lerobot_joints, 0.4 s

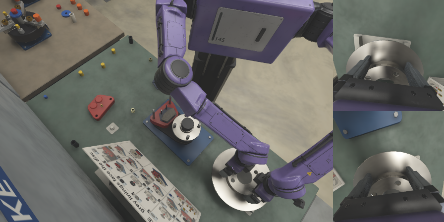R joints 85 -5 69 65 -62 -81 41, 496 90 80, 0 0 -100, -79 62 0, 94. L joints 104 23 41 78 -47 -61 -70, 569 186 82, 0 1 -100, 80 -60 -1, 94. Torso joints 847. Base. Camera 707 -172 888, -44 -4 -90, -18 98 5
{"right_j1.pos": 85.2, "right_j2.pos": -4.8, "right_j3.pos": 68.6, "right_j4.pos": 64.7, "right_j5.pos": -62.2, "right_j6.pos": -81.3, "right_j7.pos": 40.9, "right_grip.pos": 100, "left_j1.pos": 104.2, "left_j2.pos": 22.5, "left_j3.pos": 40.6, "left_j4.pos": 78.4, "left_j5.pos": -47.2, "left_j6.pos": -61.1, "left_j7.pos": -69.8, "left_grip.pos": 100, "t1.pos": 847.4, "forward.pos": 0.0, "left.pos": 0.0, "turn_left.pos": 0.0}

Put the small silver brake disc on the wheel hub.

{"right_j1.pos": 89.6, "right_j2.pos": -0.2, "right_j3.pos": 70.0, "right_j4.pos": 73.7, "right_j5.pos": -62.3, "right_j6.pos": -81.6, "right_j7.pos": 46.4, "right_grip.pos": 100, "left_j1.pos": 108.7, "left_j2.pos": 22.6, "left_j3.pos": 41.6, "left_j4.pos": 83.9, "left_j5.pos": -45.1, "left_j6.pos": -62.8, "left_j7.pos": -67.0, "left_grip.pos": 100, "t1.pos": 845.5, "forward.pos": -0.1, "left.pos": 0.0, "turn_left.pos": 0.0}
